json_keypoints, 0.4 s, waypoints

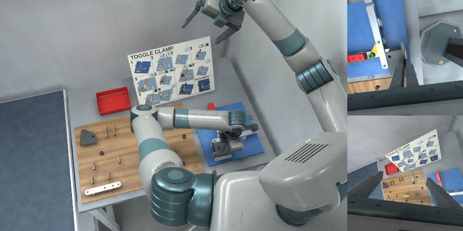R 683 221 557, 23 43 -87, -2 -89 -45, 128. L 441 60 108, 0 0 -100, -92 -38 0, 7. Camera -100 211 1292, 50 8 -86, 13 -99 -1
{"right": {"points": [654.6, 169.4, 661.6, 684.4, 287.1, 590.0, 681.0, 154.7, 523.9]}, "left": {"points": [441.0, 59.5, 227.8, 428.4, 54.5, 107.9, 453.2, 64.8, 107.8]}}

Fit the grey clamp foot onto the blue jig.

{"right": {"points": [654.7, 169.5, 661.8, 684.4, 287.2, 590.2, 681.0, 154.8, 524.1]}, "left": {"points": [440.8, 59.5, 222.2, 431.6, 55.6, 102.2, 450.1, 63.3, 102.2]}}
